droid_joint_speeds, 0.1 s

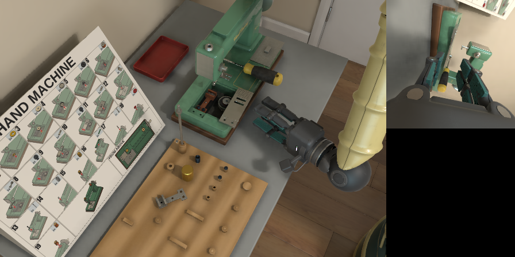R joints 122 -13 33 113 58 96 69, 738 7 71, 85 -51 -12, 11 -5 99, 40. Torso joints 531. Base. Camera 727 606 840, 17 -54 -82, -96 -30 -1

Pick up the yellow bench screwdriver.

[0.32, 0.21, -0.47, 1.00, -1.28, -0.11, 0.54, 0.57, -0.001, 0.000, 0.000, 0.00]
